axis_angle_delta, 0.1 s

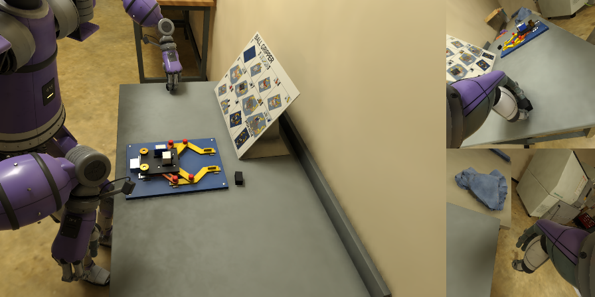R 341 -361 929, 0 0 -100, 2 -100 0, 28, tips 15 25 124, 24 68 125, 6 69 125, -10 40 66. L 233 442 861, 0 0 -100, -63 77 0, 20, tips 15 -28 125, 24 -63 126, 6 -63 126, -10 -40 66. Base. Camera 624 -582 1575, -9 71 -70, 97 22 10

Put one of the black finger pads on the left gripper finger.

right position: 0.0 0.0 0.0; thumb: 0.0 0.0 0.0; index: 0.0 -0.1 0.0; middle: 0.0 0.0 0.0; ring: 0.0 0.0 0.0
left position: 0.0 0.0 -0.1; gripper: 0.2; thumb: 0.3 -2.6 -1.0; index: -0.2 1.2 -0.4; middle: -0.1 1.2 -0.6; ring: 0.0 0.0 -0.3
